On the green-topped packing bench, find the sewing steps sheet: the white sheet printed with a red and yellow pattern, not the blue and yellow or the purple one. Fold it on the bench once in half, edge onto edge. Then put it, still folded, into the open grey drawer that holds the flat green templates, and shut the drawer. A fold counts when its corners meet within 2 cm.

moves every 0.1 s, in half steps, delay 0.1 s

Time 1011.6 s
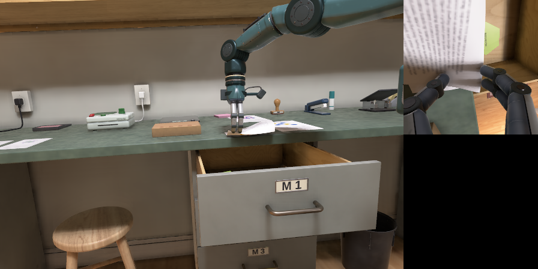C510 R519532436496598482501482402039t500466622i510518623m490520623e561465405

hold
hold
R504500499499500510500
R506500497496500521500
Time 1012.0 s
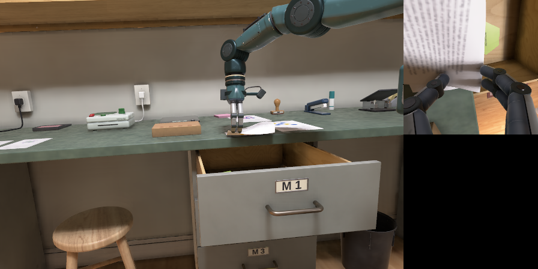C510 R519532436493598481501481402039t500466622i510518623m490520623e562463406

R507498499496500524500
R507498499496498524500
R504500499494498525500
R504500499494500523500
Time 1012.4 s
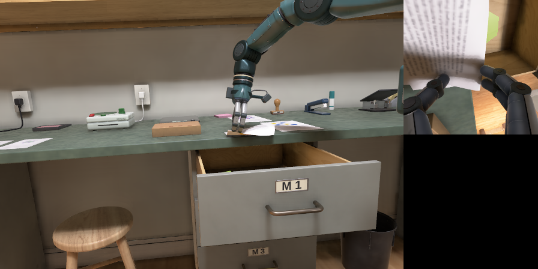C510 R520532436475594477506478403039t500466622i510518623m490520623e569456409

R504500499497500514500
hold
hold
hold
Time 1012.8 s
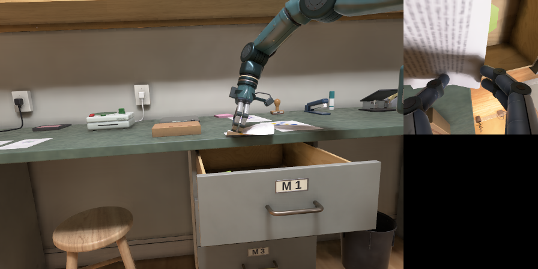C510 R520532436470592476507477403039t500466622i510518623m490520623e571455409

hold
hold
Rm500494500
hold
hold
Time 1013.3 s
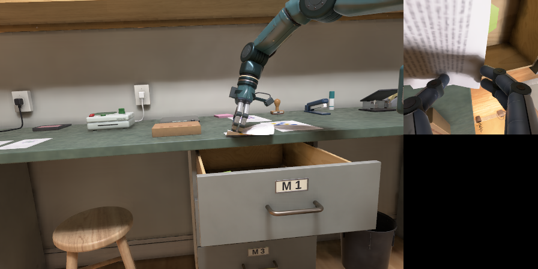C510 R520532436470592476507477403038t500466622i510518623m490517623e571455409

hold
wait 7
R500500497
hold
hold
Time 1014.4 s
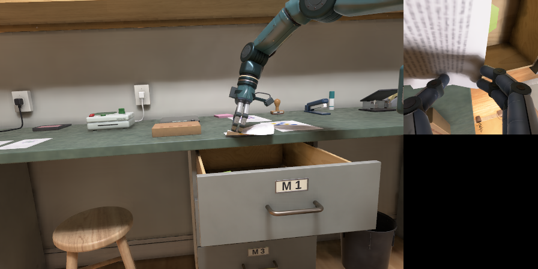C510 R520531436470592476507477403036t500466622i510518623m490514623e571455409

hold
hold
R500502497501500490500
R500502497504498479500
R499502496507498476500
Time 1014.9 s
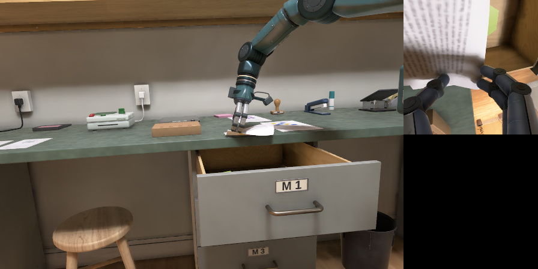C510 R519532436475594477506478403036t500466622i510518623m490514623e570456409

R499502496507498476500
R499502496506498475500
R499502496506498477500
R501502496506498486500
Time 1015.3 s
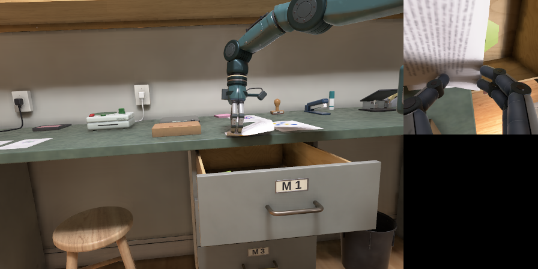C510 R519532435493598481504481402036t500466622i510518623m490514623e563463406

hold
hold
hold
hold
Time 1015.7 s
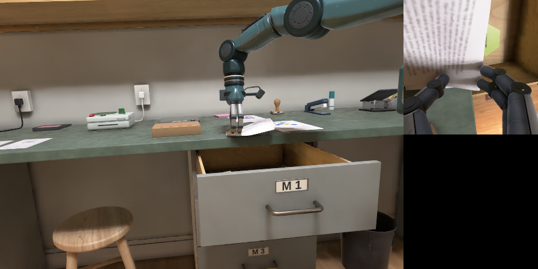C510 R519532435497598482504483402036t500466622i510518623m490514623e560466405

R501504496504500499500
R501506493510500499500
R503506492510500499500
R504506493508500500500
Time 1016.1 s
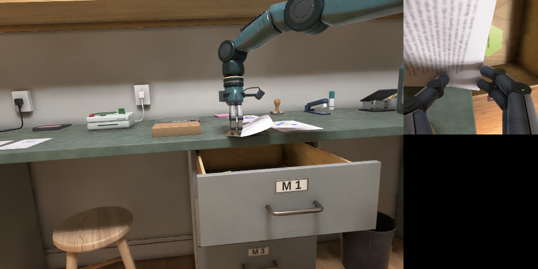C510 R519533435498599487504487401036t500466622i510518623m490514623e560463404

R503506494507500499500
R503506494
R501504496
hold
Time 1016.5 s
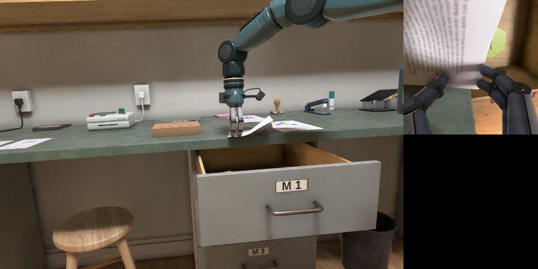C510 R519534434499600491504491400036t500466622i510518623m490514623e560460403

hold
hold
R504504496500498500500
R504504493500494500500
R503502492500490500500
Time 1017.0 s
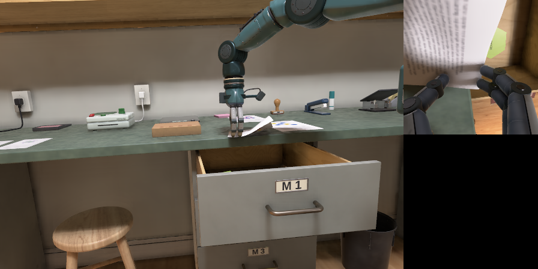C510 R519534434499600491505491400036t500466622i510518623m490514623e560460402

R503502489500488500500
R503502489500488500500
R503502489500488500500
R504502490500490500500
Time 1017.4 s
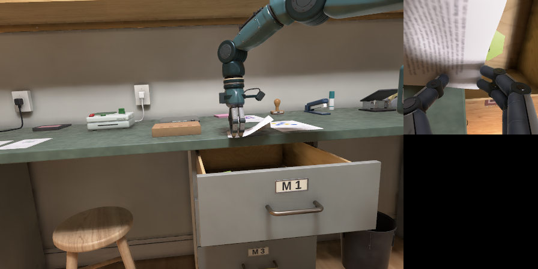C510 R519534432500600492513492401036t500466622i510518623m490514623e560458402

R504502493500492500500
hold
hold
R501506496510500501500
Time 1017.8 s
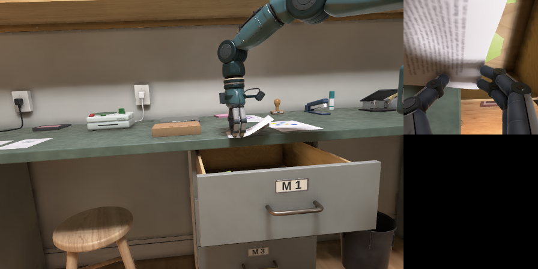C510 R519534432501600492518492402036t500466622i510518623m490514623e560457401

R501508493518500501500
R503508492521500502500
R503510494523500500500
R501508496523500500500
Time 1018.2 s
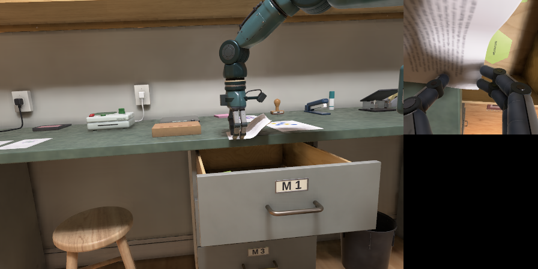C510 R519535431500600505518505402036t500466622i510518623m490514623e560453398

R501508496524500502500
R501500499494500500500
R503496500
hold
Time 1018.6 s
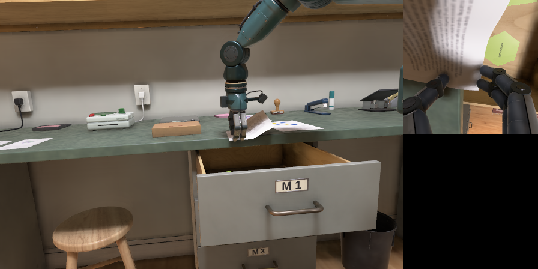C510 R519536431500599510518510402036t500466622i510518623m490514623e560450396

hold
hold
hold
R503504497510500501500
R503506497520500500500
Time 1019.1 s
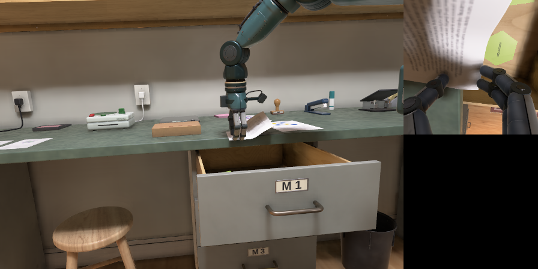C510 R519536431500599511518511402036t500466622i510518623m490514623e560451397

R504508496523500500500
R503508494521500502500
R501508496521500502500
R503508497524500502500
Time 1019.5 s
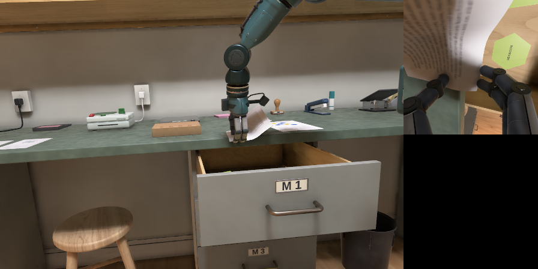C510 R519537431500596529518529406036t500466622i510518623m490514623e559448392

R503510497524500502500
R501508499521500502500
R501506499513500501500
hold
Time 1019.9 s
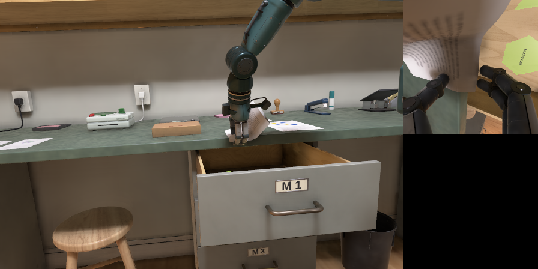C510 R519539431499591542518542411036t500466622i510518623m490514623e558448389

hold
hold
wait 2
R503498500490500499500
R503496500482500499500
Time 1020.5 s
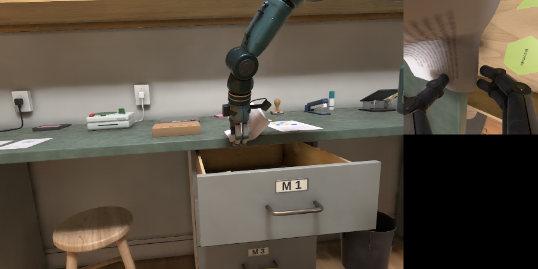C510 R519539431499590543518542411036t500466622i510518623m490514623e558448389

R503494500477500500500
R501494501477500500500
R501494501477500500500
R503494500476500498500
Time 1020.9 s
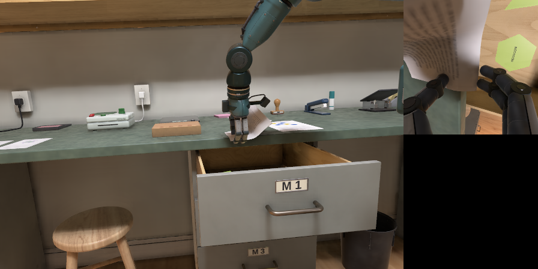C510 R520537431499596528518528406036t500465622i510518623m490514623e559448392

R503494500476500498500
R501494501477500500500
R501494501477500500500
R501496501477500500500
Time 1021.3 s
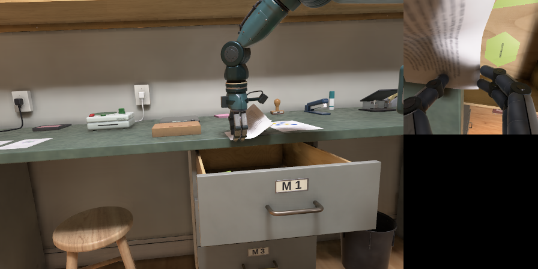C510 R520536431500599511518511402036t500465622i510518623m490514623e560450397

R501496501477500500500
R501496501479500498500
R501500499501500501500
R503504497510500501500
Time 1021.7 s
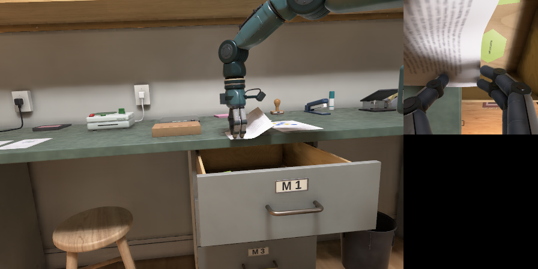C510 R519534432501600494518494402036t500466622i510518623m490514623e560456401

hold
hold
hold
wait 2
R503500500494500500500
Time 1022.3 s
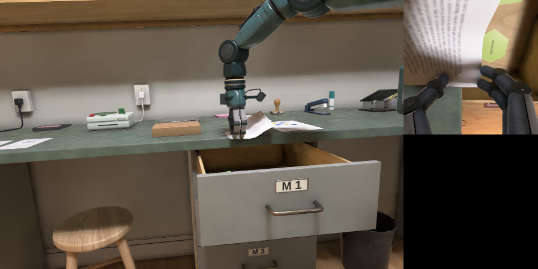C510 R519535432500600498518498402036t500466622i510518623m490514623e560454400

R503498500489500500500
R504500499492500500500
R503502497
R503500497500500500500
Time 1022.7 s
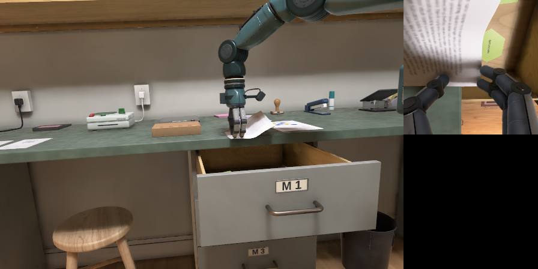C510 R519534432500600493518493402036t500466622i510518623m490514623e560456401

hold
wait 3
R501502499
hold
hold
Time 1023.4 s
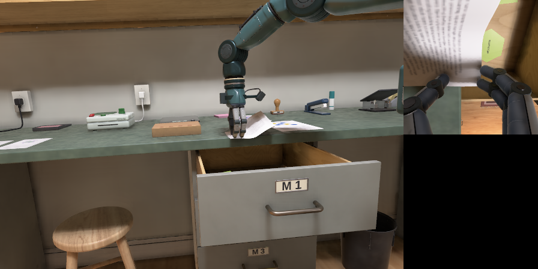C510 R519534432500600493518493402036t500466622i510518623m490514623e560456401

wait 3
Re508516506
hold
R504502499497500500500e510522504
R501502499e507524504
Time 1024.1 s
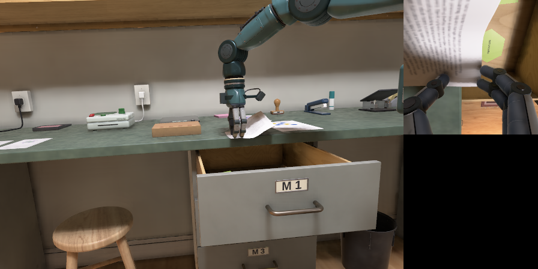C510 R519534432500600492518492402036t500466622i510518623m490514623e562460402

R503502503e503514503
R504502507500498500500e500508503
R506502514
R506502517500498500500
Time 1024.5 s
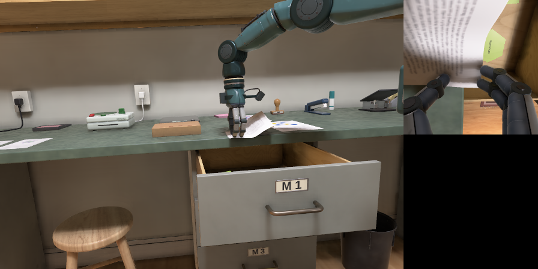C510 R519534434501600492519492402035t500466622i510518623m490514623e563462403

R503502517
R503502517500498500500
R504502516
R504502516500498500500
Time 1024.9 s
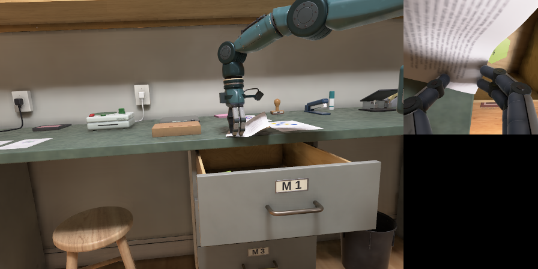C510 R520534438501600492520492402035t500467622i510518623m490514623e562466404

R504502516500496500500
R507502513
R507502507
R508502503e490508496
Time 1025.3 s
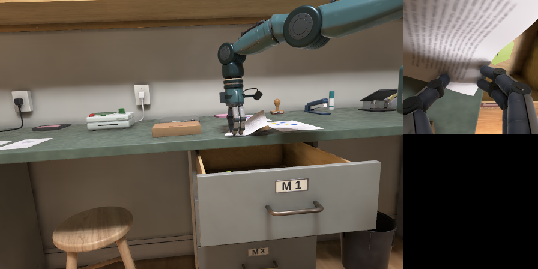C510 R520534442501600492522492403035t500467622i510518623m490514623e560472405

Re489498494
R504502496
hold
hold
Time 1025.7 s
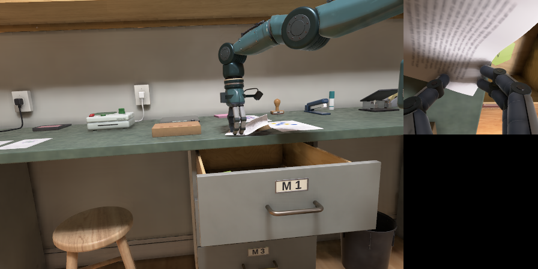C510 R521534442501600492522492403036t500466622i510518623m490514623e559472404

R504500496
R504498496e500502503
R504494496e500506503
R504492499e499500499
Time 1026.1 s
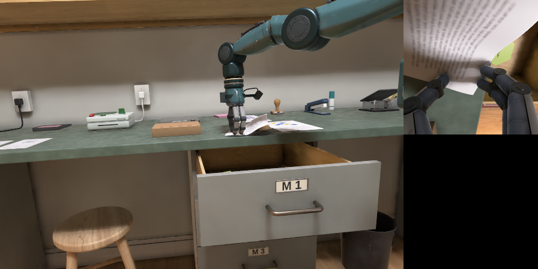C510 R521534442501600492522492403036t500466622i510518623m490514623e559473404

R504492496e496482501
R504500496e500496500
hold
R504504496
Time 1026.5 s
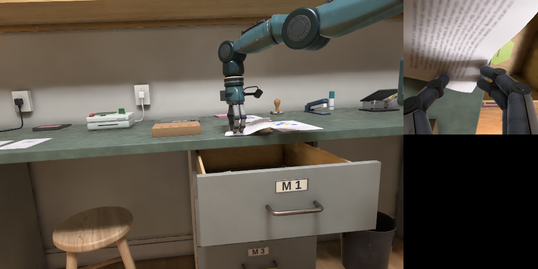C510 R521533442501600492522492403036t500466622i510518623m490514623e559473404

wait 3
R504498496
R504496496e501482504
R503494494e501472504
R504494496e503472500
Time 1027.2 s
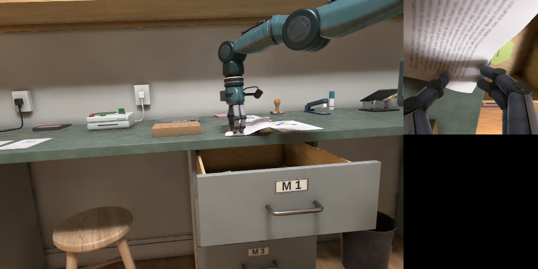C510 R520533442501600492522492403036t500466622i510518623m490514623e560472404

hold
hold
hold
hold
R506484494
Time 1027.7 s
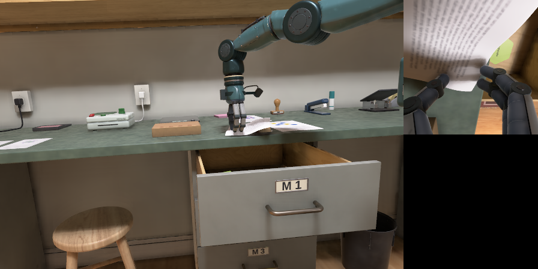C510 R521532442501600492522492403036t500466622i510518623m490514623e560469404

R509470492
R516468493500506500500e516454501
R521472493501512501500e520452503
R527474490503518500500e527446499
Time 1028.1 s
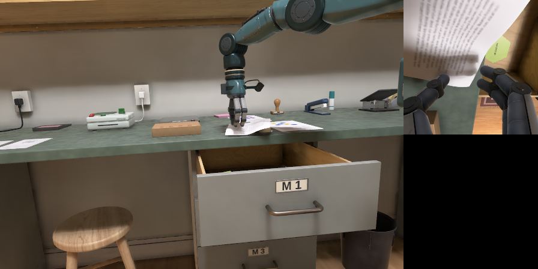C510 R522527441501600493520492402036t500466622i510518623m490514623e562462405

R533476490503522500500
R535480490503522500500
R531482492501522499500
R524486493501518499500
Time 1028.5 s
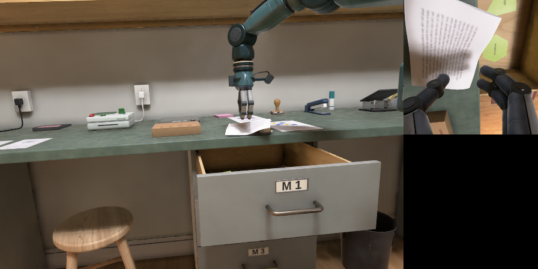C510 R528522440500600495505495400036t500466622i510518623m490514623e569450405

R518490493500512500500
R513494496500506500500
R506498497500502500500
hold
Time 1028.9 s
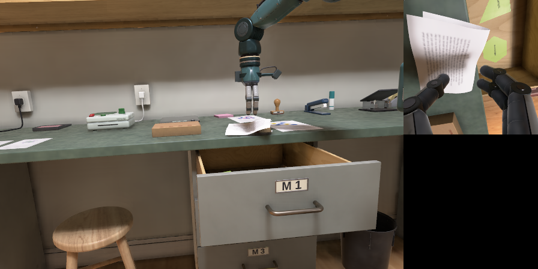C510 R532519439500600496495496400036t500466622i510518623m490514623e572445404

R501502499
R504502499
R516500496503500500500
R528500492506500500500
R541502490508500497500
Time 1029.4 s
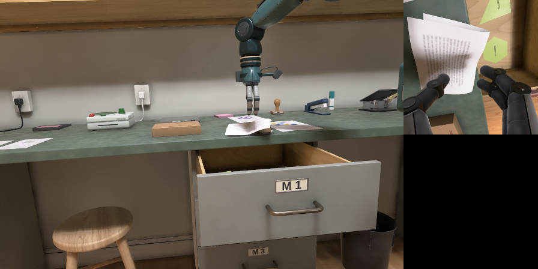C510 R533519439500600496495496400036t500466622i510518623m490514623e573444404

R552502488510500496500
R555502488508500497500
R554504489508500497500
R544504490508500497500
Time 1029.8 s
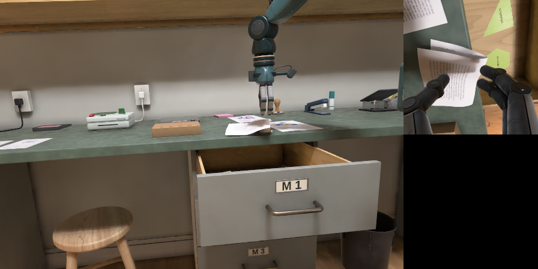C510 R543520437502600503495503400036t500466622i510518623m490514623e580437401

R531502492506500497500
R517500494
R506500497
hold
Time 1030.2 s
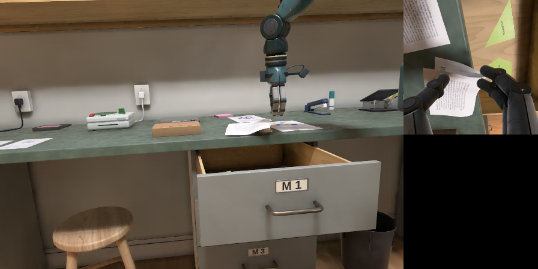C510 R550520436503600507495507400036t500466622i510518623m490514623e584433399

hold
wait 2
R503502500
hold
hold
